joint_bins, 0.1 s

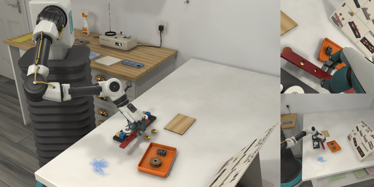R joints -16 53 110 21 -63 56, 396 -485 74, 0 0 -100, 85 -53 0, 16, tips 15 28 125, 24 59 126, 6 60 125, -10 43 56, -22 42 51. Torso joints 443. Base. Camera 364 -1542 825, 4 88 -47, 100 -4 1

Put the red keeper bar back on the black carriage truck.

134 118 131 121 118 125 5 128 128 128 128 128 128 128 128 128 128 128 128 128 128 128 128 128 128 128
